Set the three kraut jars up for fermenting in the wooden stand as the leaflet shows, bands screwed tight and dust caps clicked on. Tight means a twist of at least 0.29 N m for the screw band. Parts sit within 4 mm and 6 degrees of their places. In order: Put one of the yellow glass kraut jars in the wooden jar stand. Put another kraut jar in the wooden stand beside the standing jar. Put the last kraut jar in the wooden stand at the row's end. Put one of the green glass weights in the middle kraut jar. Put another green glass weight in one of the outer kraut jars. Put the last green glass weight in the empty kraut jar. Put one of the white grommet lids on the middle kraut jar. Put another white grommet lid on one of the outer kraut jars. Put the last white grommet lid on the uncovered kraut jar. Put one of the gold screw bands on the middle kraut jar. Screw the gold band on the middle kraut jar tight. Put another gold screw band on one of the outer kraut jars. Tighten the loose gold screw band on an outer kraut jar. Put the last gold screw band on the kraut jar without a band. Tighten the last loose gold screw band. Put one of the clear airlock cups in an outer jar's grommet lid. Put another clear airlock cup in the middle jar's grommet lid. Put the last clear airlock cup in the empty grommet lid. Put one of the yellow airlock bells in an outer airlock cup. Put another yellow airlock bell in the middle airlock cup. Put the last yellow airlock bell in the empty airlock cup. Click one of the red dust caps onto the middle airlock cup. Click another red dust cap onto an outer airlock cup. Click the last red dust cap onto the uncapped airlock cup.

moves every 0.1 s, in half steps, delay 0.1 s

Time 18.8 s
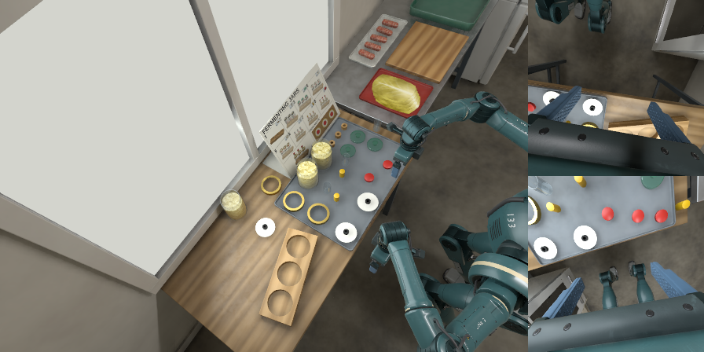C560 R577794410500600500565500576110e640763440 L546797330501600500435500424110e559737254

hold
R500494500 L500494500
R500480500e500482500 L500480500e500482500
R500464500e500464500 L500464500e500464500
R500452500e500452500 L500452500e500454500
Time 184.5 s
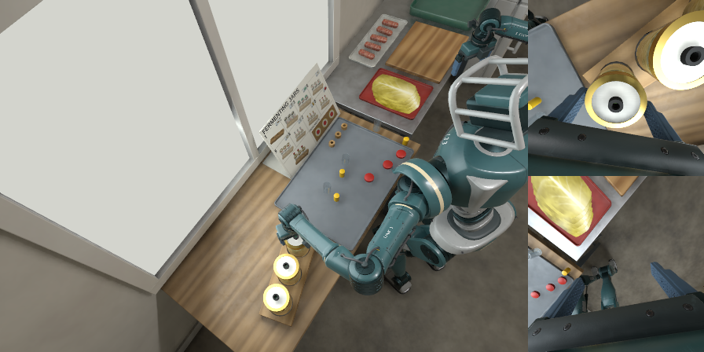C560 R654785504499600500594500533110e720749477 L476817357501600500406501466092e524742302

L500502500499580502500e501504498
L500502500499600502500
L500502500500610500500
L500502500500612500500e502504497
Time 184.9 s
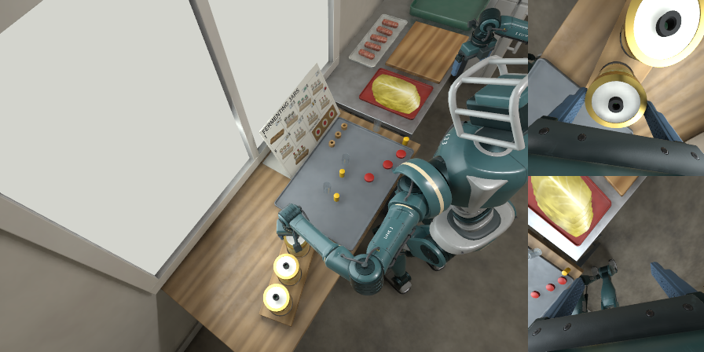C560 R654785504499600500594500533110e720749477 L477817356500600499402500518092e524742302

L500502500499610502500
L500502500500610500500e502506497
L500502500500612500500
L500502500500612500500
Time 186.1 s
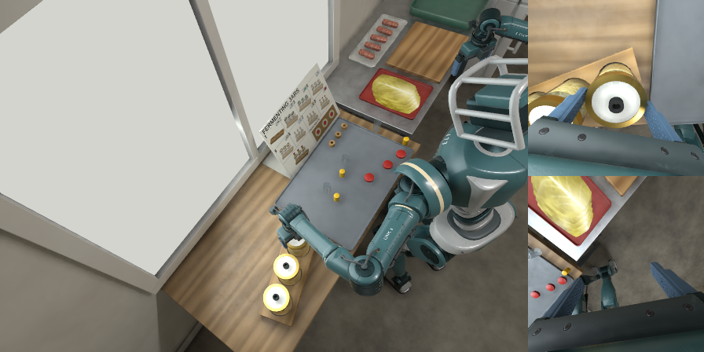C560 R654785504499600500594500533110e720749477 L475818353499600500587501550092e524744301

L500510500500612500500e501502498
L500512500500612500500e501502498
L500512500500610500500e501502498
L500514500500610500500e501502498
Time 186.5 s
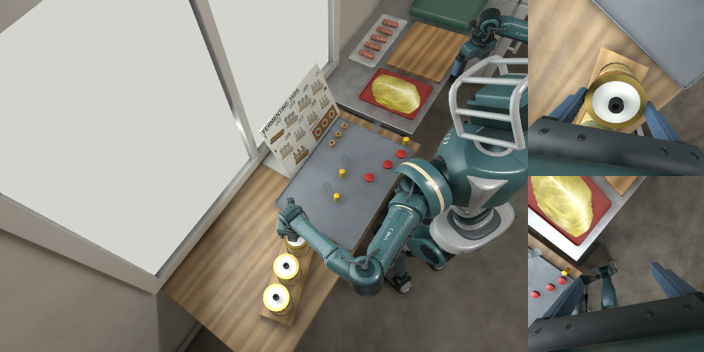C560 R654785504499600500594500533110e720749477 L473818354500600501596501471092e524745301

L500516500500612500500e496506502
L498518499500614500500e496508502
L498518499498612499500e495502504
L500520500498606499500e495504504
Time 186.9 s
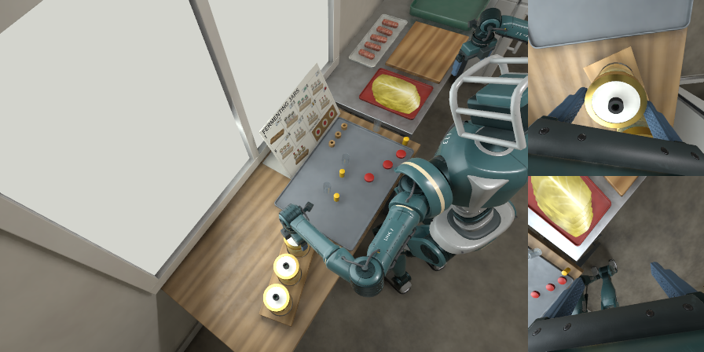C560 R654785504499600500594501533110e721749477 L473818356500600501546501411092e524746301

L500518500498584499500
L501518498501560498500
L501518498501542498500
L501518498498530499500
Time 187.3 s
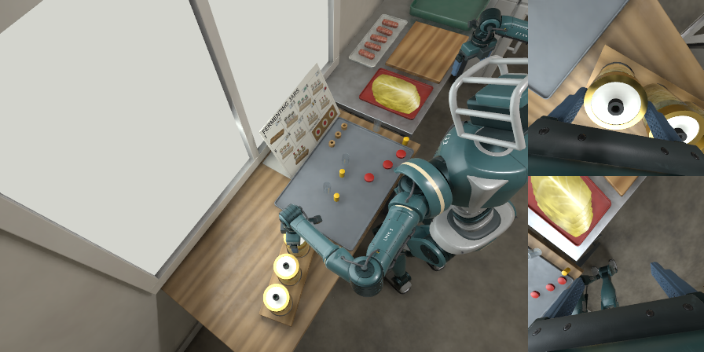C560 R654785504499600500594501533110e721749477 L474819357500600501487501401092e524746301

L499516497498522499500
L498514499498518499500
hold
L500512500
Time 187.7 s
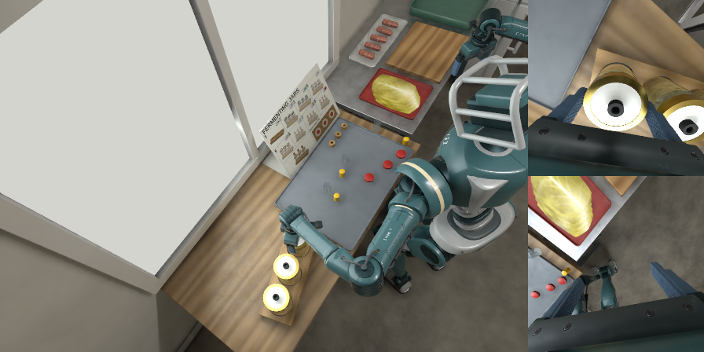C560 R654785504499600500594501533110e720749477 L474820357501600500470500405092e524746301

hold
hold
L500506500500502500514
L500500500500498500509
L500498500500478500500
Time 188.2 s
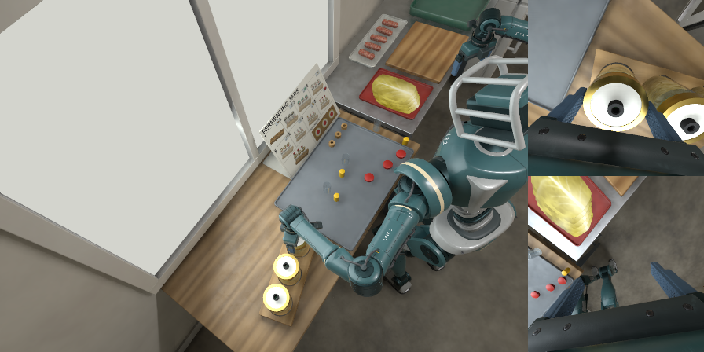C560 R654785504499600500594500533110e720749477 L474820357501600500469500405098e524746301

L500496500500454500500e501502498
L500500500500426500500
L498502499500406500500
L500500500500396500500e500500500
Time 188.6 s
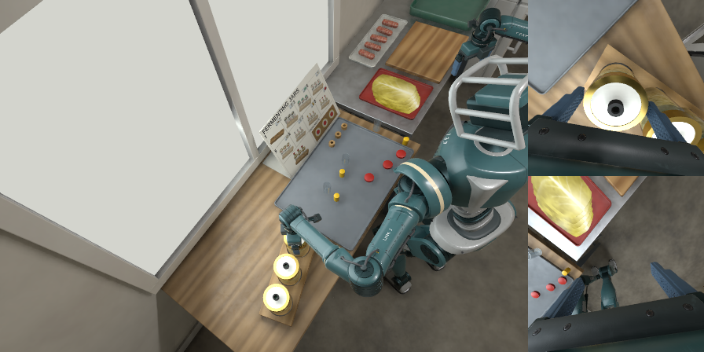C560 R654785504499600500594500533110e720749477 L473820356501600500509500400101e524746301

L500500500500396500500
L500500500500396500500
L500500500500396500500e500500500
L500500500500396500500
